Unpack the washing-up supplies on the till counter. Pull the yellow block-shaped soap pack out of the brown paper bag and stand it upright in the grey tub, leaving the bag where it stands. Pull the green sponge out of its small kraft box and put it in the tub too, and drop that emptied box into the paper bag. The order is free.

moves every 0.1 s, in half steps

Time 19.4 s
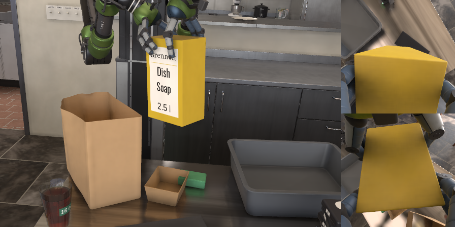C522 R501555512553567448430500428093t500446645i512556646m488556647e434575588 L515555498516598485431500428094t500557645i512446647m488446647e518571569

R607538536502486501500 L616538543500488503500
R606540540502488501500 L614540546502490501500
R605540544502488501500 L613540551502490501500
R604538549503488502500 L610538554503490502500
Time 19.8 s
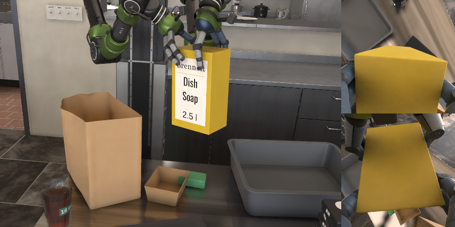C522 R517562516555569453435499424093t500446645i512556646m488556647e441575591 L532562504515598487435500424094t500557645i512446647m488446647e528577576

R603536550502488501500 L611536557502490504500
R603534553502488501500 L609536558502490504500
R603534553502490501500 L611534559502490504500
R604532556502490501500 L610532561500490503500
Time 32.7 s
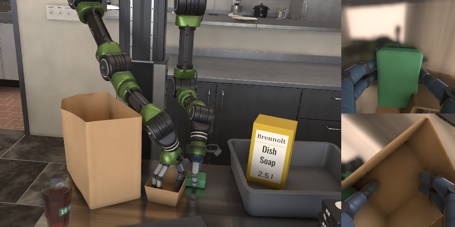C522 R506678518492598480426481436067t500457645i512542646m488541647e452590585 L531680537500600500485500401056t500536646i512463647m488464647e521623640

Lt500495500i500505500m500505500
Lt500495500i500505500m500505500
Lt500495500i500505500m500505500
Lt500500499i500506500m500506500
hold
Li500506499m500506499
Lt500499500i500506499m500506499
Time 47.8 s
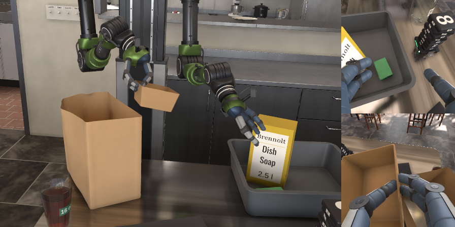C522 R478589524511565425402495481000t500492645i512507647m488508647e420594629 L573619504566571475466500406089t500553645i512447646m488447646e525594618

R374436485508472532500
R370458484508474535500 L499498502
R370480487506476538500
R379512492502476542500
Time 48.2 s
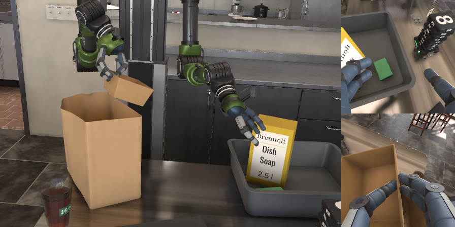C522 R455581521510570429410475463000t500492645i512507647m488508647e418592620 L573619504566571475465500406089t500553645i512447646m488447646e525594618

R393542497499478543500
R417578506501482544500
R439604513501484541500
R464622520503488538500
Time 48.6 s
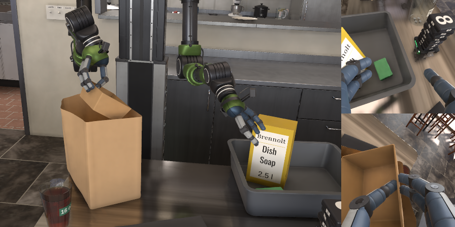C522 R442591521502571430422457454000t500492645i512507647m488508647e415593622 L573619504566571475465500406089t500553645i512447646m488447646e525594618

R480632522505492532500
R494636518507498523500
R500638513509504517500
R502640504511508509500
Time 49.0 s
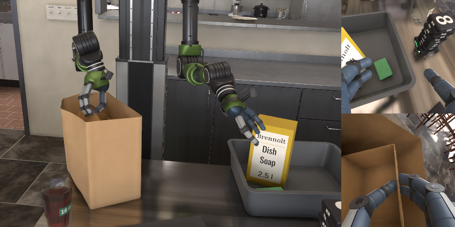C522 R440616524492574433431447451000t500492645i512507647m488508647e414595631 L573619505566571475465500406089t500553645i512447646m488447646e525594618

R504638498512512504500
R507634491511516499500
R510626487510518497500
R510608487507516498500
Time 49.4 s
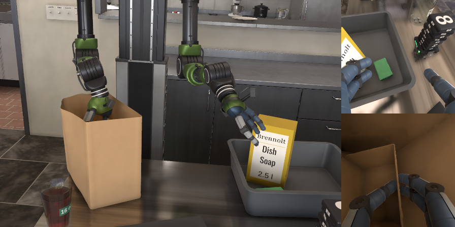C522 R441636522487577438428450453000t500492645i512507647m488508647e415595632 L573619504566571475465500406089t500553645i512447646m488447646e525594618

R507590491504512498500
R504574495
R500562500
R499540502
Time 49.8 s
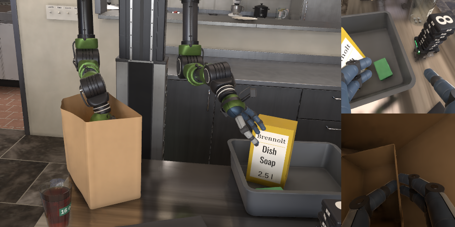C522 R442651521484579440425451456000t500492645i512507647m488508647e416595630 L573619504566571475465500406089t500553645i512447646m488447646e525594618

hold
R499504502501500498500t500507497
hold
hold
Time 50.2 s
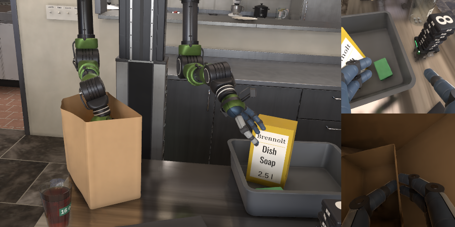C522 R442653521484579441425452456000t500492645i512507647m488508647e416595629 L573619504566571475465500406089t500553645i512447646m488447646e525594618

hold
hold
Rt500506498i500494498m500494498
Rt500502499i500498499m500498499
Rt500499500i500501500m500501500
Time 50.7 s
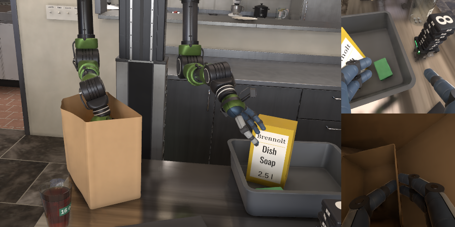C522 R442653521484579441425452456000t500492645i512507647m488508647e416595629 L573619504566571475465500406089t500553645i512447646m488447646e525594618

Rt500498500i500502500m500502500
Rt500497500i500504500m500503500
Rt500496500i500505500m500504500
Rt500487500i500512500m500512500
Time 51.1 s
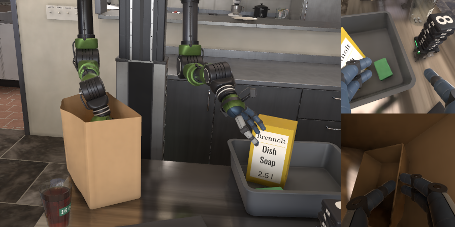C522 R442653521484579441425452456007t500487646i512512647m488512647e416595629 L573619504566571475465500406089t500553645i512447646m488447646e525594618

Rt500480500i500519500m500519500
Rt500481500i500519500m500519500
hold
hold
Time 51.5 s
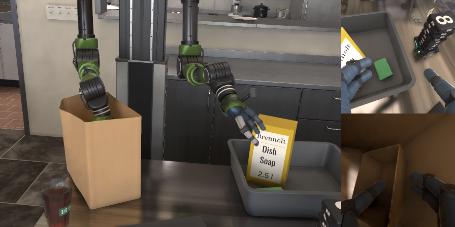C522 R442653521484579441425452456044t500468646i512530647m488530647e416595629 L573619504566571475465500406089t500553645i512447646m488447646e525594618

hold
hold
hold
hold
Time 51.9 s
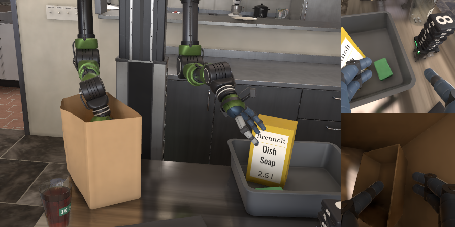C522 R442653521484579441425452456048t500467646i512532647m488532647e416595629 L573619504566571475465500406089t500553645i512447646m488447646e525594618

hold
R499496504
R501476511
R503450522500500497500
R497418530500496490500
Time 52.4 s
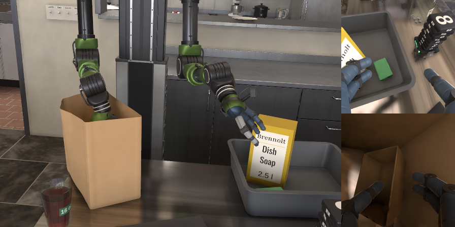C522 R442648522485579441424452455048t500467646i512532647m488532647e415595631 L573619504566571475465500406089t500553645i512447646m488447646e525594618

R489396537500494480500
R481378534498492473500
R481374531495494468500
R484370523492498468500
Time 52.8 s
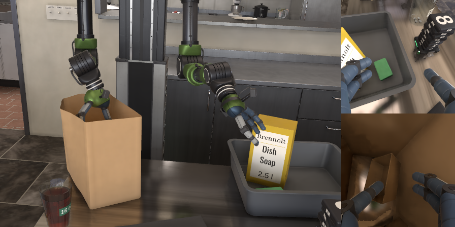C522 R441631527497580440420462453048t500466646i512532647m488532647e413596636 L573619505566571475465500406089t500553645i512447646m488447646e525594618

R488370519488504470500
R489366511487508472500
R488368509487510472500
R488370506489510471500
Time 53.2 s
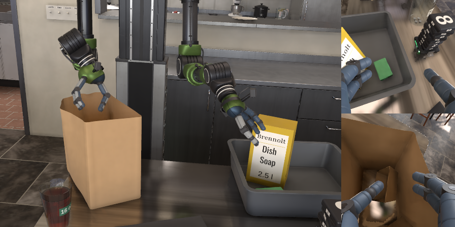C522 R439610529508575434413473458048t500466646i512532647m488532647e412596638 L573619504566571475465500406089t500553645i512447646m488447646e525594618

R488376506490508474500
R489392504492508478500
R490412503494506482500
R495444503
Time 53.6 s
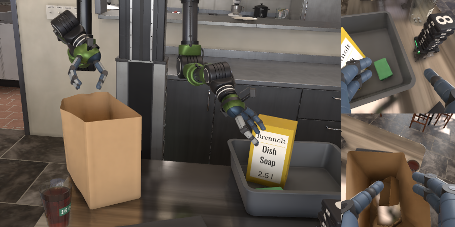C522 R437590530516570430408484464048t500466646i512532647m488532647e412595635 L573619504566571475465500406089t500553645i512447646m488447646e525594618

R496470502498502493500
hold
hold
hold
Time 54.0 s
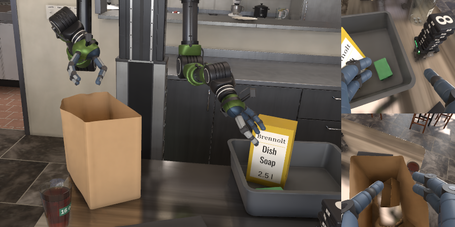C522 R437587529516569430408486464048t500466646i512532647m488532647e411595634 L573619504566571475465500406089t500553645i512447646m488447646e525594618

hold
hold
R500500503
hold
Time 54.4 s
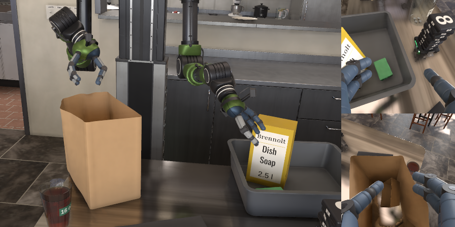C522 R437588529516569430408485464048t500466646i512532647m488532647e411595634 L573619504566571475465500406089t500553645i512447646m488447646e525594618

hold
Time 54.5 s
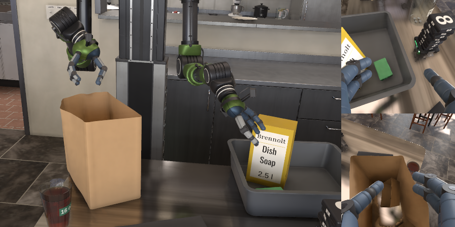C522 R437588530516569430408485464048t500466646i512532647m488532647e411595634 L573619504566571475465500406089t500553645i512447646m488447646e525594618

R500500503
done
